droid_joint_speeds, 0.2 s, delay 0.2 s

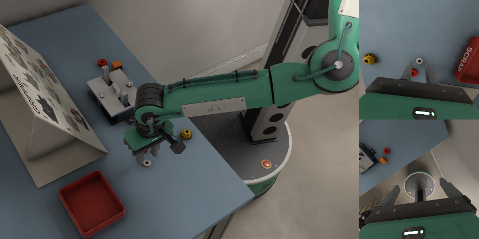R joints 19 7 -33 104 18 -115 38, 495 -80 217, 0 0 -100, 0 -100 0, 110. L joints 24 44 -44 71 52 -69 -53, 544 440 37, 0 0 -100, 93 36 0, 33. Torso joints 946. Base. Camera 692 951 889, -24 -57 -79, -96 24 12

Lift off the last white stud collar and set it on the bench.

[0.00, 0.00, 0.00, 0.00, 0.00, 0.00, 0.00, 0.00, 0.09, -0.06, -0.04, 0.51, -0.11, -0.40, 0.45, 0.70, 0.000, 0.000, 0.000, 0.00]
